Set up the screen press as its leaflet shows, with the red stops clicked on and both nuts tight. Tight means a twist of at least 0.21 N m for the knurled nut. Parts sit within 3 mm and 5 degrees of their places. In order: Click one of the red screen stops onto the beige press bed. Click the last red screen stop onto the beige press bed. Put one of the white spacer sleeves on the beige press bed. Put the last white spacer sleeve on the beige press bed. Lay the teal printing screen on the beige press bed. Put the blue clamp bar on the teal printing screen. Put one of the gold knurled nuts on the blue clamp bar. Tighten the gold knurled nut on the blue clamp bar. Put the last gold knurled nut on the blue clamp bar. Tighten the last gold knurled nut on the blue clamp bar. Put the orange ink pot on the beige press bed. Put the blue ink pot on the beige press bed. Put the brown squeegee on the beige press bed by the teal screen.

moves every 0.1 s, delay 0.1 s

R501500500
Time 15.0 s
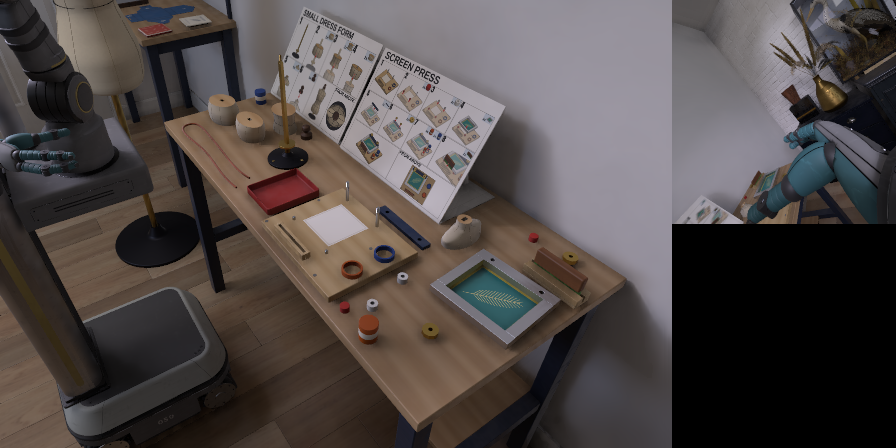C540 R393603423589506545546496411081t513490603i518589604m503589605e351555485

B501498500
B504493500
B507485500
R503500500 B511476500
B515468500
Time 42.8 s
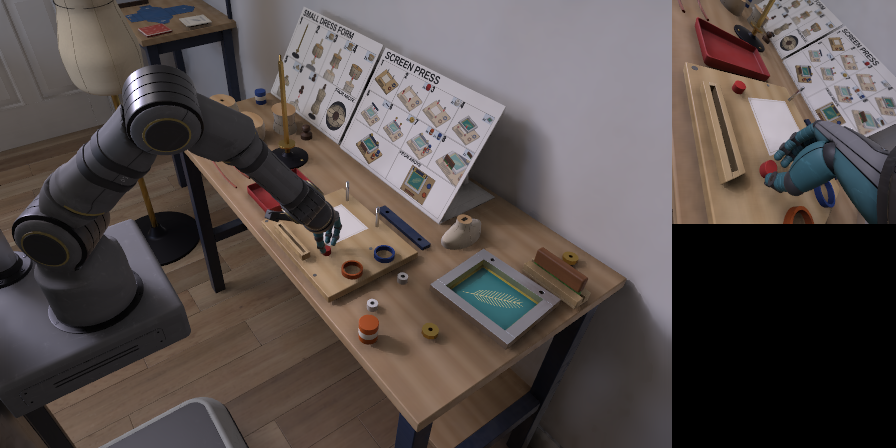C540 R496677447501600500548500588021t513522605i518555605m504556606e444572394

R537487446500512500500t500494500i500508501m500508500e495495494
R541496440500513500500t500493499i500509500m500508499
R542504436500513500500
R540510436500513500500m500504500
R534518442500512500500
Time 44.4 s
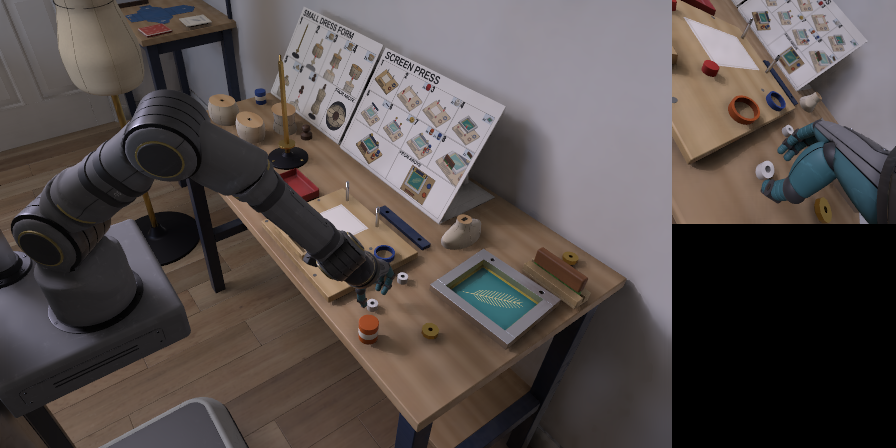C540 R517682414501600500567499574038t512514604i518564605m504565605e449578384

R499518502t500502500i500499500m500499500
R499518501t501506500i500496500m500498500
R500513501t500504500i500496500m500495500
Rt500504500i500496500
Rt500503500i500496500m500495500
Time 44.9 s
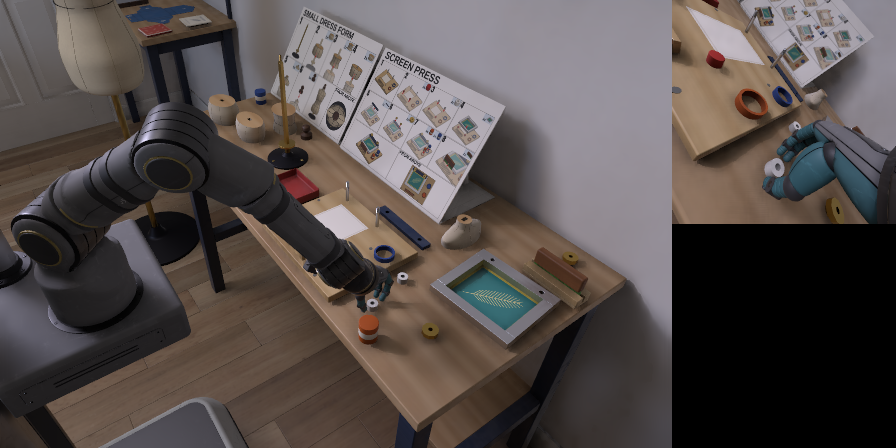C540 R516688415501600500567499574029t513519604i518560605m504561605e452581382

Rt500503500i500496500m500495500
Rt500503500i500496500m500495500
Rt500503500i500496500m500495500
Rt500504500i500496500m500494500
Ri500496500m500494500
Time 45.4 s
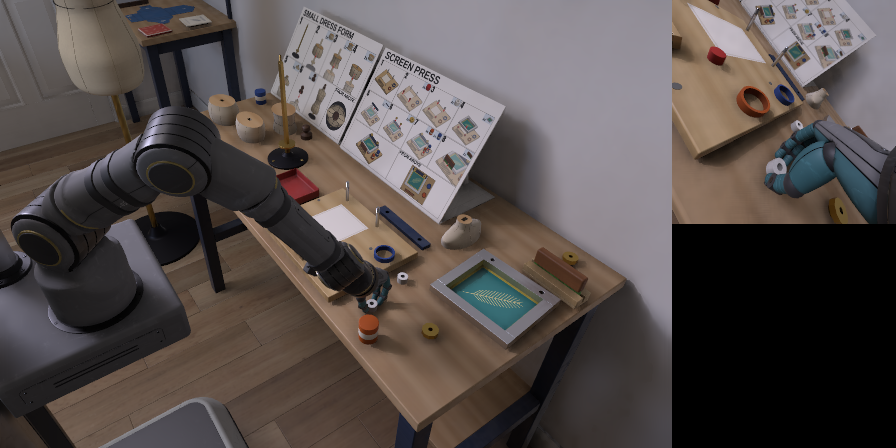C540 R516689415501600500567499574019t513523604i518555605m504553606e452582382

Rt500499500i500495500m500500499
Rt500501500i500499500m500498499
R500497501t500506498i500498499m500497498
R499484505t500510498i500497499m500496499
R498470512t500508498i500498499m500497499
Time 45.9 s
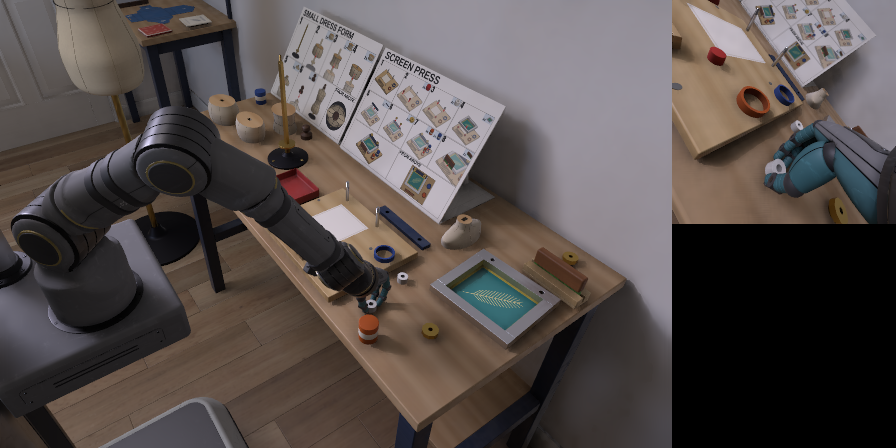C540 R516688415501600500567499574016t513523604i518552605m503551605e452581383

R497460526t500508498i500497499
R497458540i500496499m500496499
R495461554
R494465562
R493472568500499500500
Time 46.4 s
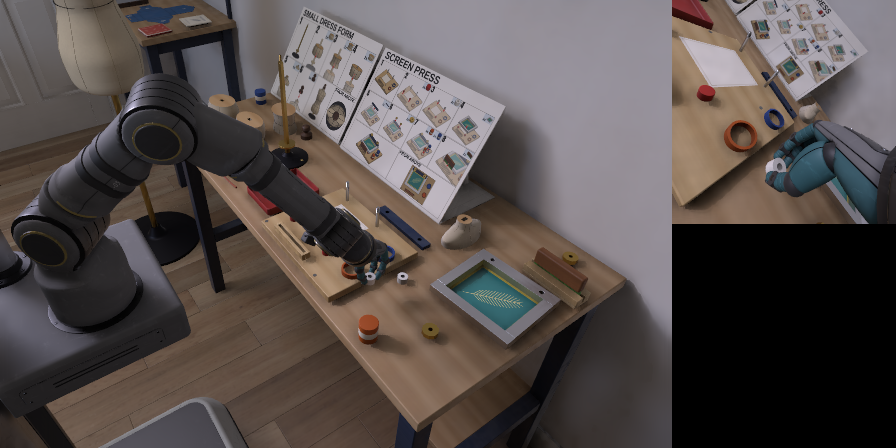C540 R515675427501600500567499574015t513524604i518552605m503551606e445572393

R492479571
R491483572
R489485572
R489487573
R489490573
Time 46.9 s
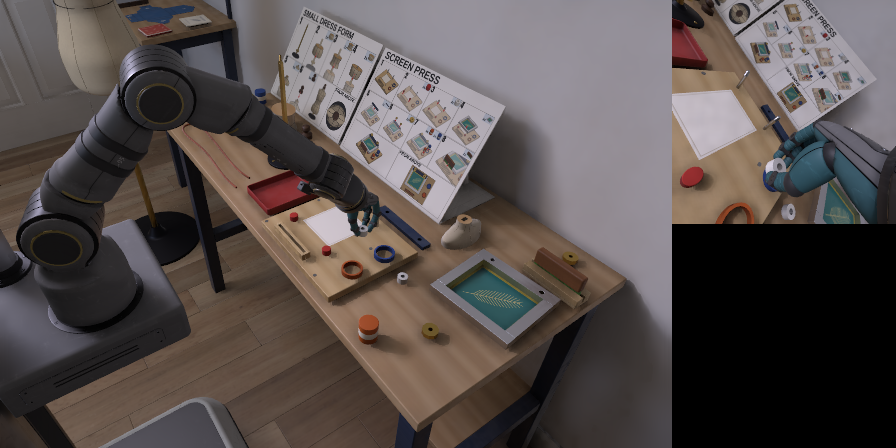C540 R512667453501600500567500574015t513524604i518552605m503551606e441571409

R490490574
R490490574
R488493573500499500500
R487497571
R489506563
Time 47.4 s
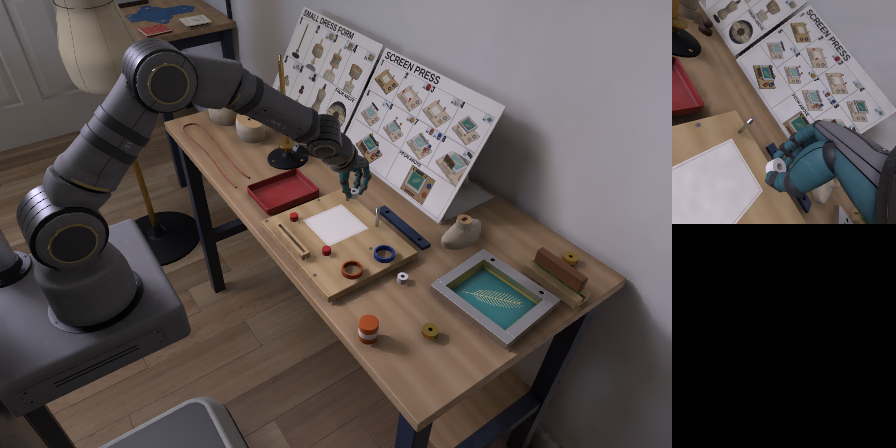C540 R508664483500600500566500575015t513525604i518552605m503551606e436576426

R491513553
R494513535i499496498
R497509519t500508498i499495498m501495498
Rt500507498i499496498m501496498
R500501502i500496499
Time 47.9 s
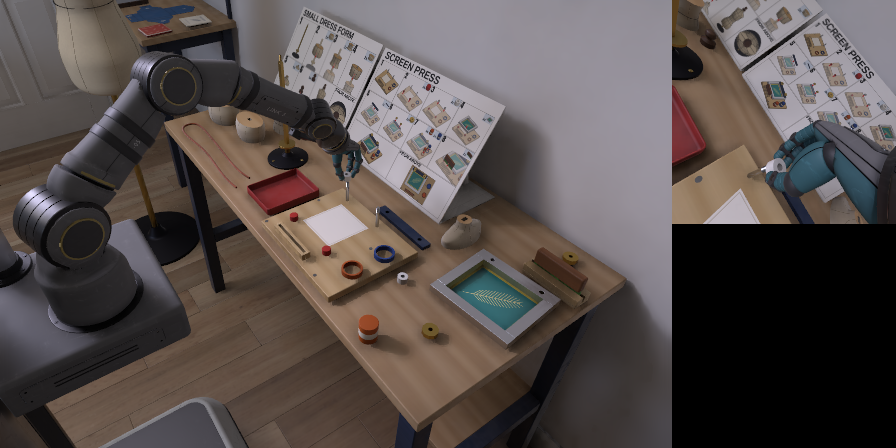C540 R505667497500600499566500575015t513524604i518552605m503551606e435583435

hold
Ri500497499
hold
R501501500499500498500t500506499
R502502501498500496500t500505499i499498500m500497499
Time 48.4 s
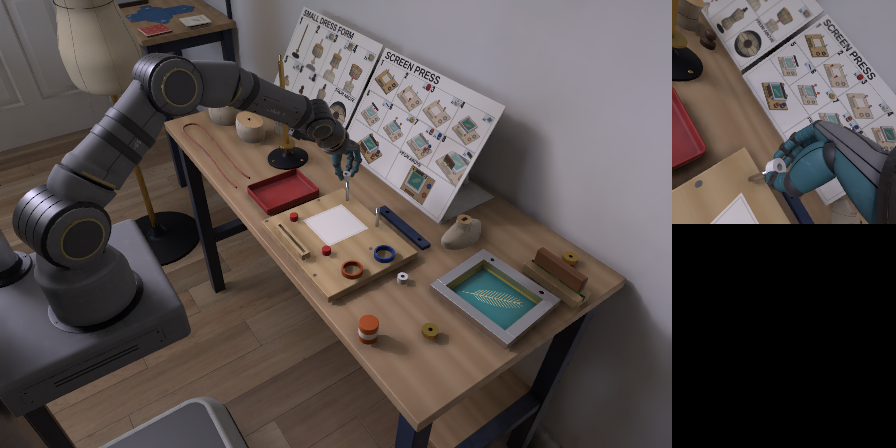C540 R505668497501600500566500575015t513524604i518552605m504551606e435584435

R502504502497500495500
R502506501t500505499
R502507500499500498500
R501508499t500504499i500498499
R501508499
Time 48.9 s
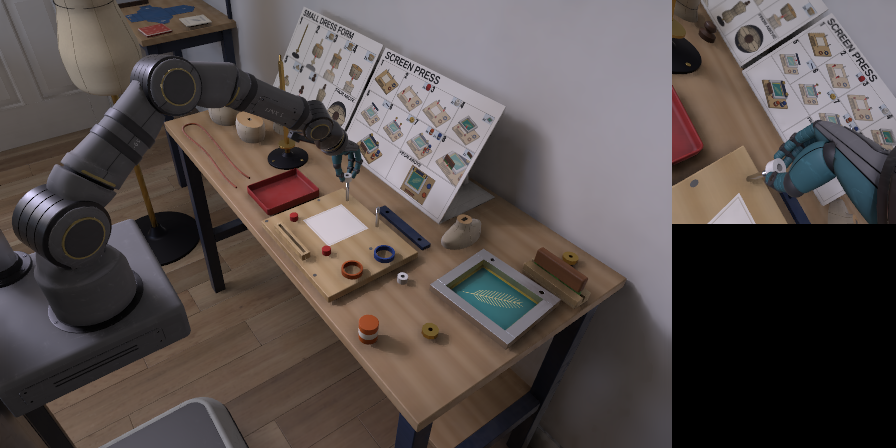C540 R506670498505600497566499575016t513524604i517552605m503551606e434585437

R501508499
R501508499
R501508499
R501508500
R500507500
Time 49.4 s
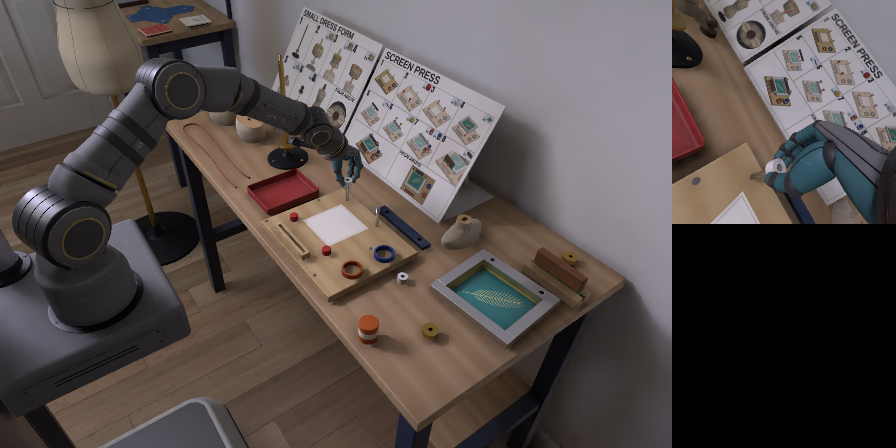C540 R506673498505600497566499575016t513523604i518552605m503551606e435586437

R500507500
R500507500
R501507500
R501507500
R501507499
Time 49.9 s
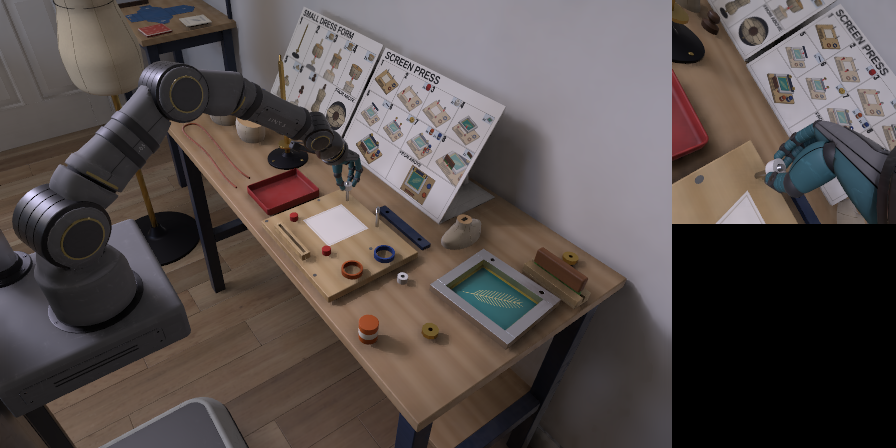C540 R506676498505600497566499575016t513523604i518552605m503551606e436588437

R500508499
R500509499
R501509499
R501508500
R501508500
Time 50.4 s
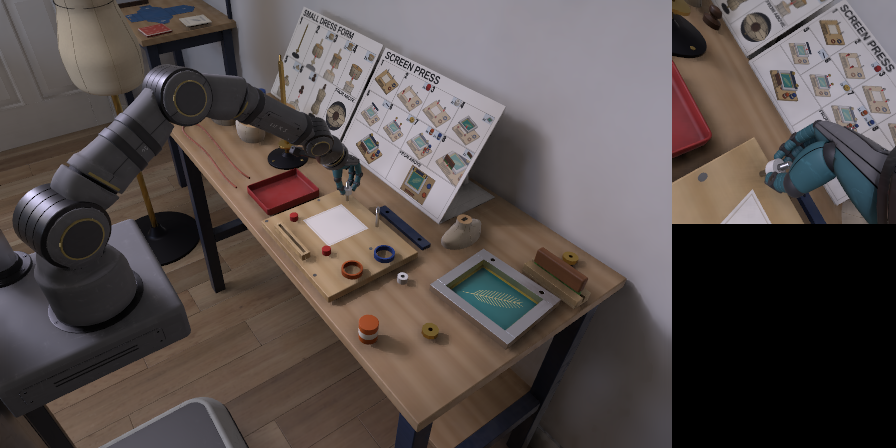C540 R507679498505600497566499575016t513523604i518552605m503551606e437590437

R501508500
R500508499
R500508499
R500508499
R500508499
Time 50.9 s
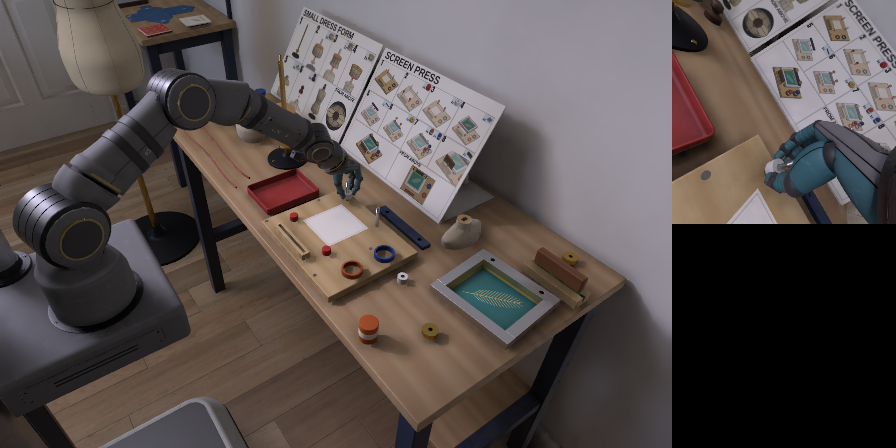C540 R507683498505600497566499575016t513523604i518552605m503551606e438591438

R500507499
R500505499
R500504499
hold
hold
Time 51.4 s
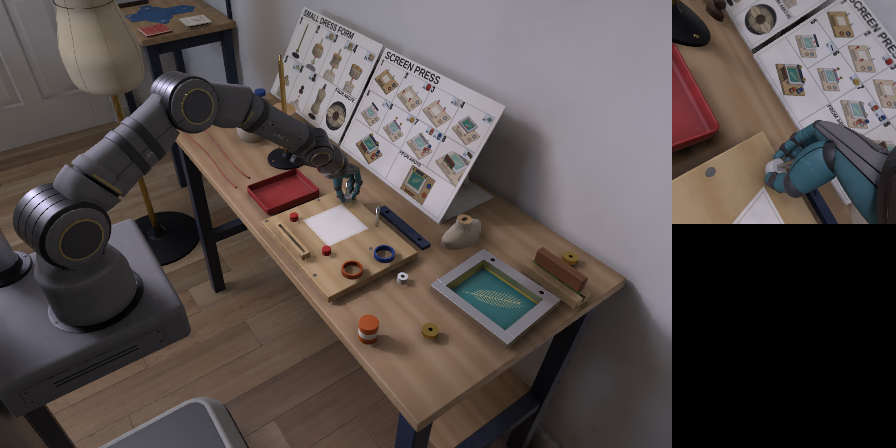C540 R506684498505600497566499575016t513523604i518552605m503551606e439592438

Rt499506499
hold
Rt499507499
Rt499506499
Rt500502500i500499500m500499500
R500500499t500499500i500501500m500501500
Rt500499500
Rt500498500i500502500m500502500
Rt500497500i500503500m500502500
Rt500495500i500505500m500505500
Rt500491500i500509501m500512500
Ri500508501
Rt500496499i500506500
